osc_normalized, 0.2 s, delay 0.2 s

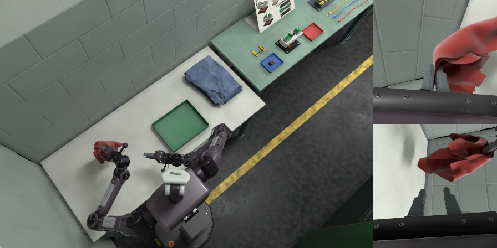R 428 -47 240, 77 60 -23, 21 11 97, 33. L 589 140 389, 84 19 -50, -49 -11 -87, 4. Base. Camera -140 115 2206, 27 -24 -93, -64 -77 1

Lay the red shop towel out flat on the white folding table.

[0.091, 0.060, 0.033, 0.171, 0.068, -0.123, 0.41, 0.026, -0.022, 0.006, 0.001, -0.003, 0.031, 0.90, 0.000, 0.000, 0.000]
